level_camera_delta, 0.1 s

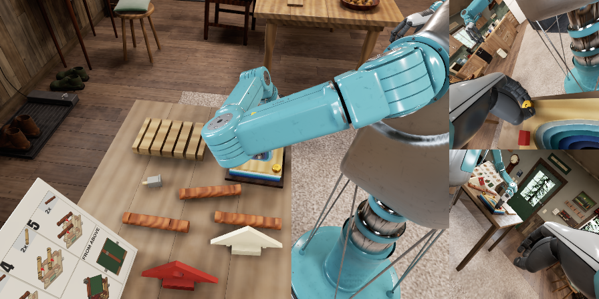R 628 544 1051, -34 94 -4, -93 -34 -11, 12, tips 16 33 125, 21 60 126, 4 60 125. L 184 678 758, -1 100 0, -89 -1 -46, 14, tips 19 -33 123, 24 -62 124, 8 -63 124. Base. Camera 748, 0 72 69, 100 -1 0

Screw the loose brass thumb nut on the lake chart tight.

R500500500500500500499t500500500i500500500m500500500 L501500501499559499486t500469485i498515495m498518492
